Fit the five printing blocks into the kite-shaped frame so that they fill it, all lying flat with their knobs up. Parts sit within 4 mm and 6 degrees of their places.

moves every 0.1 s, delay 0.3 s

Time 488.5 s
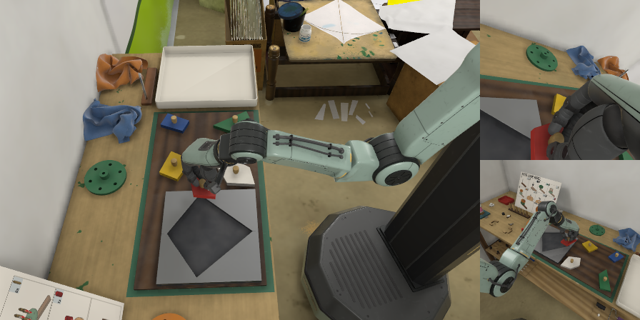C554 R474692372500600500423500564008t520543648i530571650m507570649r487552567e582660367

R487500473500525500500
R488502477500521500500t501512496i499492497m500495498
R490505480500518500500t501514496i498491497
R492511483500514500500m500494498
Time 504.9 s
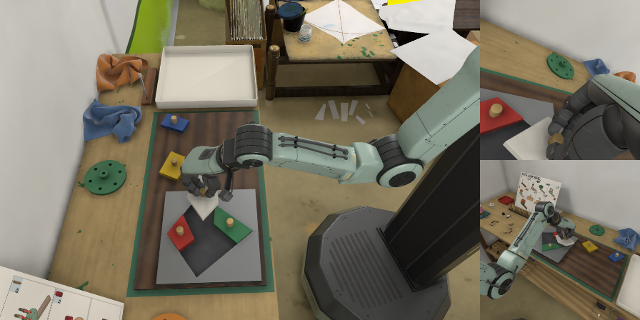C554 R475693366501600500412500548009t520542648i531571650m508569650r487552567e586661368

R499507498t500504499r500499503
R500501500t500508498i499496499m500496499r500500501
Rt500511497i499495498m500495498r500501499
Rt500509497r500501497
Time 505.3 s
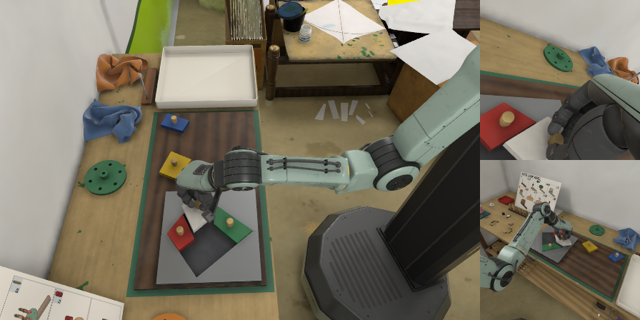C554 R472700362500600500419500559010t520541648i531570650m508570650r487550570e582660365

R501501500500501501500t500507498i499495499m500496498
R502503500501501502500i499496499r500501498
R502505500501500502500
R501506500t500506499m500497499
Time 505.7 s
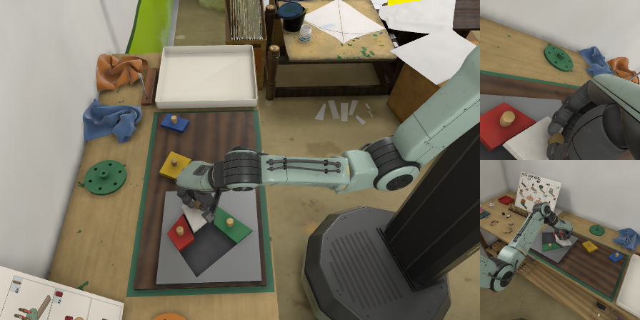C554 R472700362500600500419500559008t519543648i531570649m508569650r487551569e582660365

R501504497t500505499i499497499
R501502492m500498499
R501501491t500503499i499498499r500499501
R501501494i499499500m500499500r500499502
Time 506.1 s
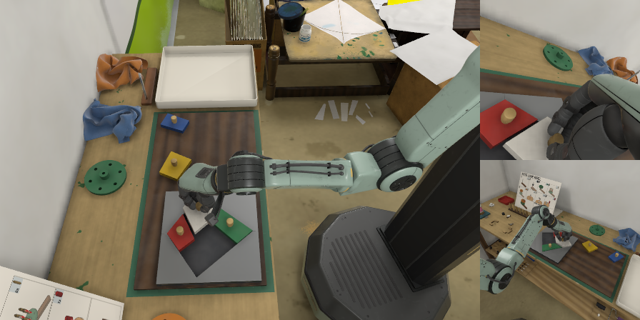C554 R473702362498600501419498559008t519542648i531570650m508569650r487552568e584660365

R501503498t500501500r500498504
R500505500r500499504
R500506502r500499504
R499504503i500499499m500499499
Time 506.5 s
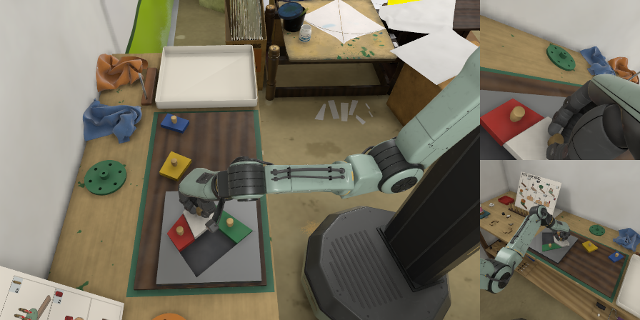C554 R473703359498600501419498559010t519542648i531571650m508570650r487551569e584660364

R500502503t500502499r500499502
R500501502t500501499r500499502
Rt500502499r500499502
Rt501505499
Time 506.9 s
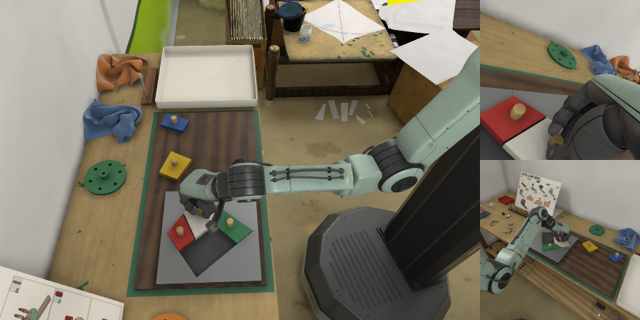C554 R473705360498600501419498559010t519540649i530570650m508569650r487550574e584661364

Rt501508498i500498499m500498499r500501500
Rt500503500i500499500m500499500r500500499
Rt500499500i500499500m500501500
R500499500t500498500i499500500
Rt500498500i500501500
R500497500t500498500m500502500
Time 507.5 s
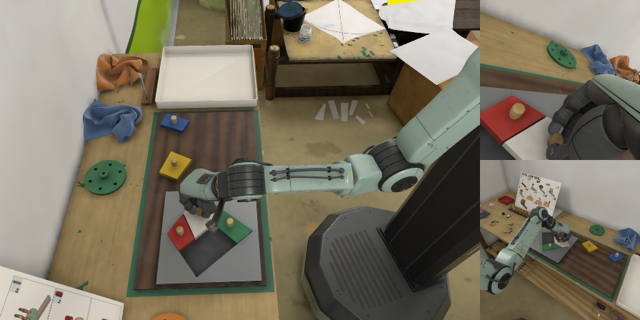C554 R473705360498600501419498559010t519541649i531571650m508569649r487549575e584661364

R500492500t500497500i500502500m500503500
R499486502500498500500t500494500i500506500m500507500r500500501
R497482506500494500500t500492500i500510500m500510500r500500503
R493483513500488500500t500490500i500512500m500512500r500500504
R490488519500483499500t501491500i500510500m500511500
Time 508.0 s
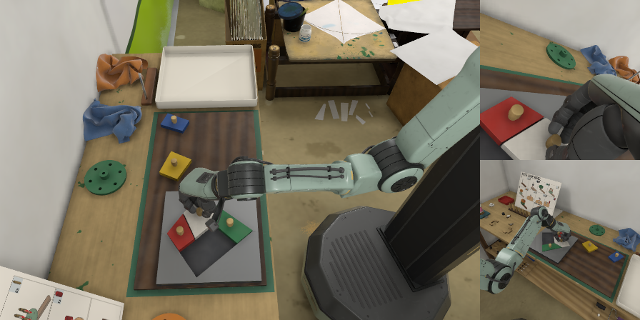C554 R473703360498600501419498559015t519538649i531572650m508571649r487549575e584660364

R488494524500478499500r500500502
R486498527499475500500i500502500
R485499529499474500500t500499500
R485499529500474500500
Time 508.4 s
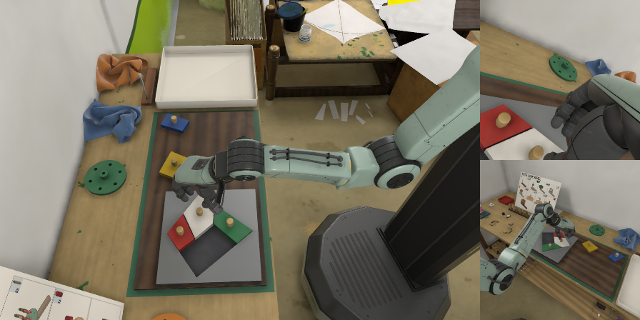C554 R470697366498600501410498544038t519528649i531585650m508584649r487548579e583660367

R485500529500473500500
R485500529500473500500
R485500529499474500500
R485500529499474500500
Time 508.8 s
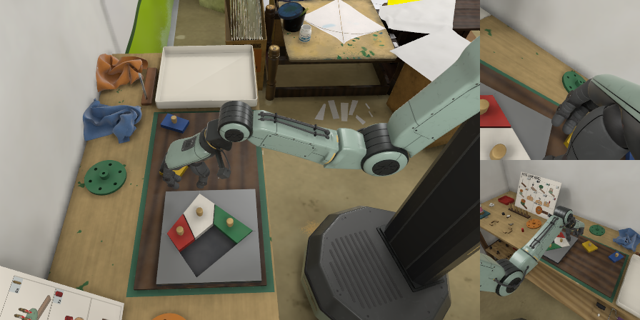C554 R464696378499600500400499507043t520525649i531587650m508588649r487548579e578658375

R485500529500473500500
R486501527500475500500
R488502524500479500500
R491505519500483500500
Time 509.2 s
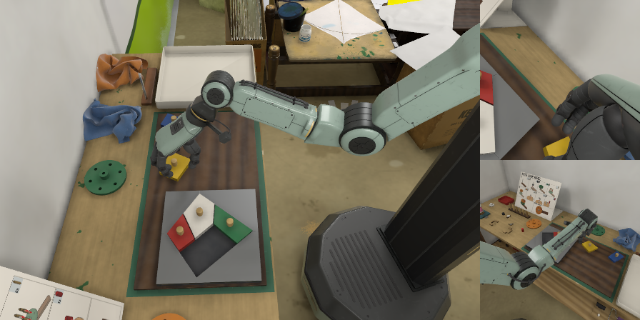C554 R457696390500600500406500467044t520525649i531587650m508588649r487548579e567651386

R494510512500488500500
R497511507500493500500
R499506502
hold
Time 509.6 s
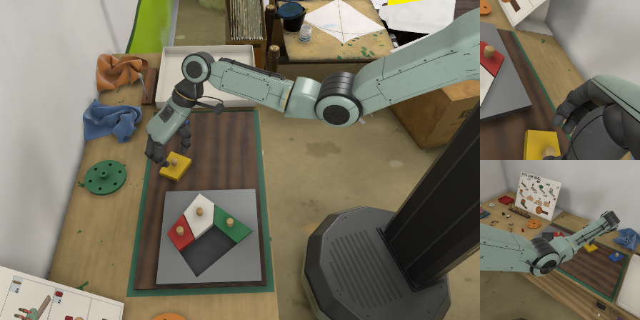C554 R452698401500600500422500437044t520525649i531587650m508588649r487548579e553639396

hold
R500507500t500503500i500498500m500498500
R500515501t500507500i500494500m500495500
R500515501t500510500i500491500m500492500
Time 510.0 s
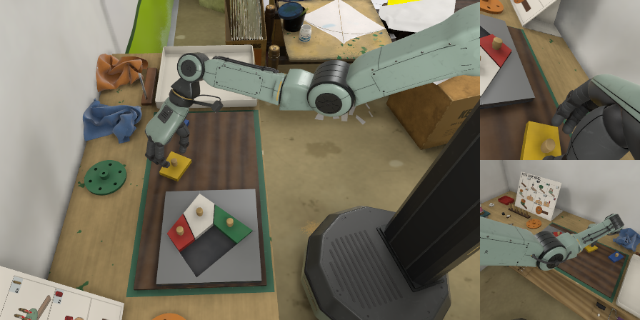C554 R451701402501600500426500433044t520525649i531587650m508588649r487548579e550635398

R500509500t500511500i500490500m500490500
R501505499t500511500i500489500m500489500
Rt500501499i500499500m501500500
R500501500t501512496i499494498m500495498r500500498
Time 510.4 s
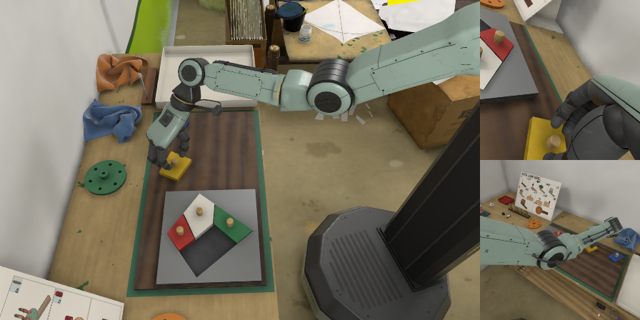C554 R451705403501600500426500433032t520531649i531582650m508583649r487548579e549634399

Rt500501500i500498500m500498500r500500501
Rr500500501
Rt500498500i500501500m500501500r500500501
Rt501512496i499495498m500495498r500500497
